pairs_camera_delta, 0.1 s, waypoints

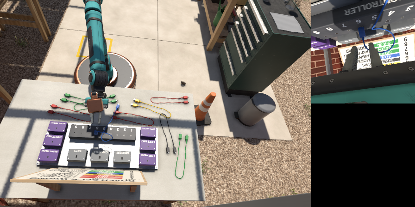R -316 92 989, -10 99 9, 99 9 12, 26. Camera 1889, 14 -51 -85

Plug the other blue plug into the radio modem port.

position x=+7 y=-17 z=-8 rotation rx=+7.3 ry=+0.6 rz=+0.4 grip=-2
